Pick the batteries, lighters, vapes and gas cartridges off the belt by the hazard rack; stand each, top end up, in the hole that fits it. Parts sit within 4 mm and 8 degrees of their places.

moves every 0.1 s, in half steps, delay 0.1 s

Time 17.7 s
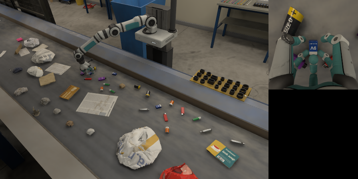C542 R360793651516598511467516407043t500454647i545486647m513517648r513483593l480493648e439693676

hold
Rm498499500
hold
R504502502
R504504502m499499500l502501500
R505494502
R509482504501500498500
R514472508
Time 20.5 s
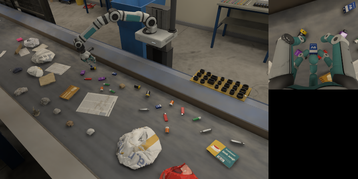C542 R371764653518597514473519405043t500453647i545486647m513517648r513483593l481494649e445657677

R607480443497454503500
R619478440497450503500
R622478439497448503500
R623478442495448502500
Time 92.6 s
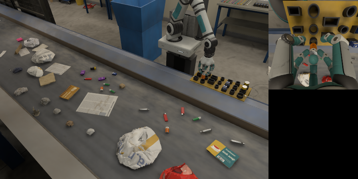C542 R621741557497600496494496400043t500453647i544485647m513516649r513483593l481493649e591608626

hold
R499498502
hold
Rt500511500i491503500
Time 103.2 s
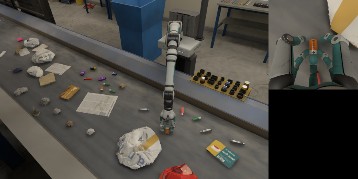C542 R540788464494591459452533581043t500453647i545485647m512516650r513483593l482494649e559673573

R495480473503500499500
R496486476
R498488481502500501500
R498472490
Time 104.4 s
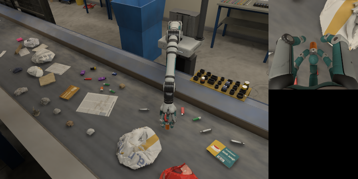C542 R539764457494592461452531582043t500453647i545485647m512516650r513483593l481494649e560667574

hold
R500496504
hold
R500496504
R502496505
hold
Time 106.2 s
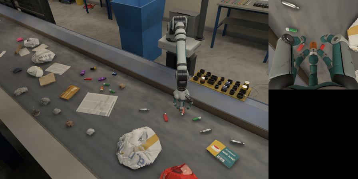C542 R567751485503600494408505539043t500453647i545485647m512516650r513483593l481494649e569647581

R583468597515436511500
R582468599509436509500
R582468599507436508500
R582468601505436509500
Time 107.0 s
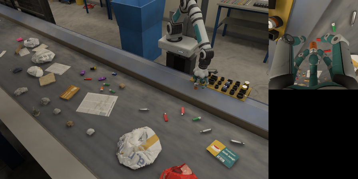C542 R600739524488599500414490451043t500453647i545485647m513516650r513483593l482493649e588619606

R576472605500434509500
R573478606498434510500
R569488604497436507500
R565498600497438507500
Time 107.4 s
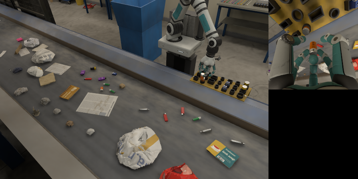C542 R618734549482598490454482413043t500453647i545485647m513516650r513483593l482493649e592609624

R556514589498444505500
R549526577498452504500
R530528549499468502500
R513526524500486500500
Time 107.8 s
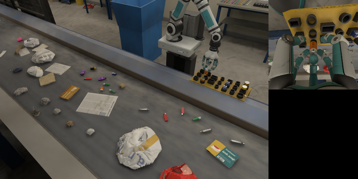C542 R630737567484597480492479403043t500453647i545485647m513516650r513483593l482493649e593606636

R503526508500496500500
R499526502
R497516501
hold
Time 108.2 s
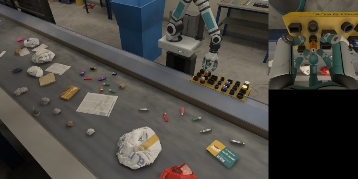C542 R631743568484597480496479402043t500453647i545485647m513516650r513483593l482493649e596607634

hold
hold
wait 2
R498500499
R496500498
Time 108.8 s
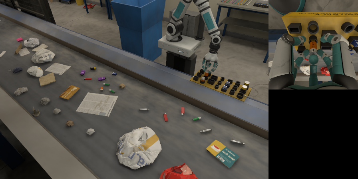C542 R631743568484597480495479402043t500453647i545485647m513516650r513483593l482493649e597607634

hold
hold
hold
Rt500516500i492503501
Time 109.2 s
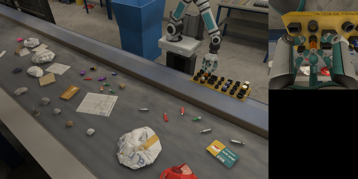C542 R631744568484597480495479402043t500453647i545485647m513516650r513483593l482493649e597607633

hold
Ri491503500
Ri490503499
Ri492503499
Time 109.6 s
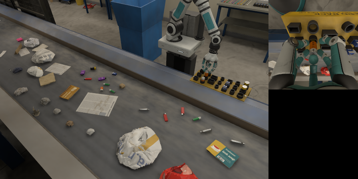C542 R631744568484597480495479402033t500468647i537488648m513516650r513483593l482493649e597607633

hold
hold
hold
hold
R497504501501500498500
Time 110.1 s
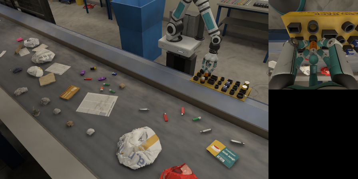C542 R631744568484597480495479402032t500469647i530491647m513516650r513483593l482493649e597607633

R496508500
R496508500
R499506502
R499506502
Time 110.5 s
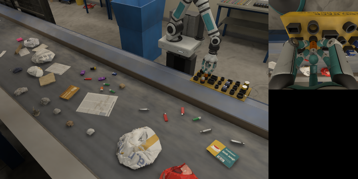C542 R630745567485597480495479402032t500469647i529491647m513516650r513483593l482493649e597608632

R499510502
R497520501
R497528501
R499522502
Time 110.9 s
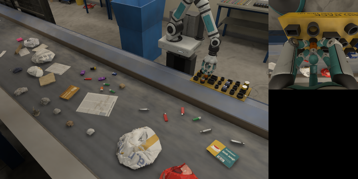C542 R630749568485597480495479402032t500469647i529491647m513516650r513483593l482493649e599609630

R499512502
hold
hold
hold
Rt500499500i502499500m504506501l494498500
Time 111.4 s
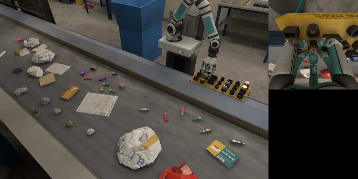C542 R630752568485597480495479402032t500469647i529491647m513516650r513483593l482493649e600610628

Rm504505500
Rm504505500l494498500
Rm502503499l495498500
Rm501502499l497499499
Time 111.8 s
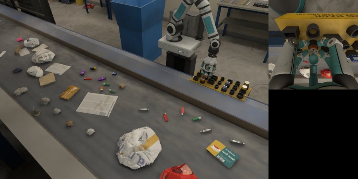C542 R630752568485597480495479402036t500468647i531490647m515520650r513483593l477492649e600610628

Rm501502499
Rm500501498l499500498
hold
hold
hold
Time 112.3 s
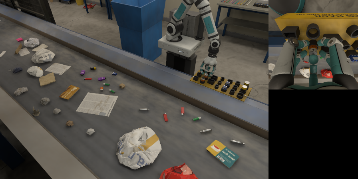C542 R630752568485597480495479402038t500468647i531490647m517522647r513483593l474491647e600610628

R498472504
R497448501500498500500
R495444496501494498500
R496456485503486497500
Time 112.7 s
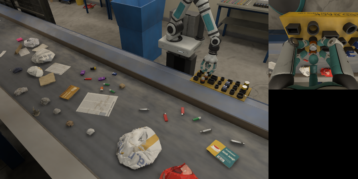C542 R630746568485597480496479402038t500468647i531490647m517522647r513483593l473491647e597608632

R497470468506470496500
R497482454509456495500
R494490447509450495500
R493498444511446496500
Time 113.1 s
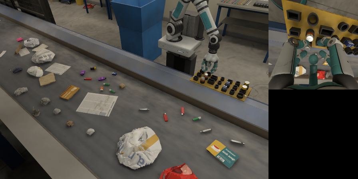C542 R630739561492598482516483403038t500468647i531490647m517523647r513483593l473491647e593607633

R492504441512442497500
R489506438514438498500
R487508432515434500500
R486512425516428503500
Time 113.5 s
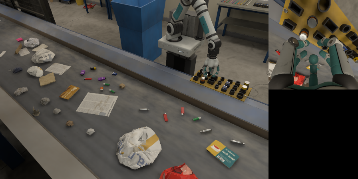C542 R628740547501600492560492420038t500468647i531490647m517523647r513483593l473491647e593610623

R484520420515424505500
R481528417516420507500
R477540415515418511500
R474552416514418513500
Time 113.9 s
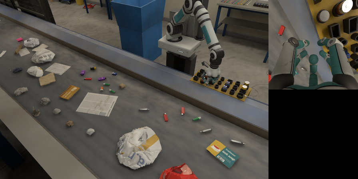C542 R625745529498600505594504466038t500468647i531490647m517523647r513483593l473491647e596621606

R472560417510416516500
R469566418508416517500
R468568420505418518500
R467570419502418521500
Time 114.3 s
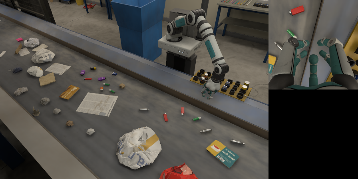C542 R618759510482598508595515527038t500468647i531490647m517523647r513483593l473491647e600641589

R467564428498424519500
R471554438497434516500
R477540454495450511500
R483528470495464506500
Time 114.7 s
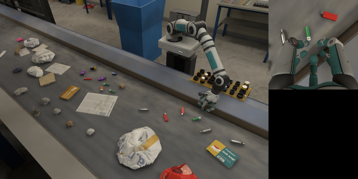C542 R611773494469595496566524571038t500468647i531490647m517523647r513483593l473491647e602658580

R491514485496480505500
R498502495
R500498500498498499500
hold
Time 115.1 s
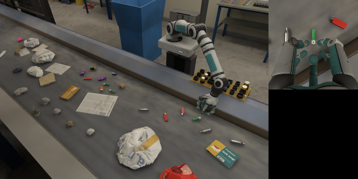C542 R609776491467594491556527578038t500468647i531490647m517523647r513483593l473491647e602662579

hold
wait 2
R500496504
R502496505
hold
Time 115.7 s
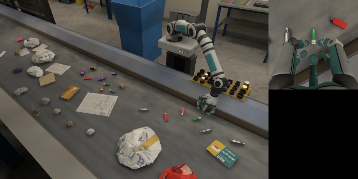C542 R609776491468594490556527578038t500468647i531490647m517523647r513483593l473491647e602661579

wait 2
Rt500495500i504499500m496496500l505502500
hold
Ri503499500
hold
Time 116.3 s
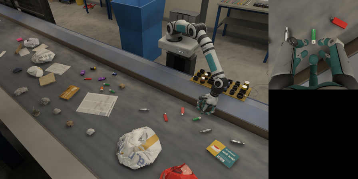C542 R609776491468594490556527578038t500465647i533489647m515521647r513483593l475492647e602661579

hold
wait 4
R487516501
R473536497
R467552496499500502500
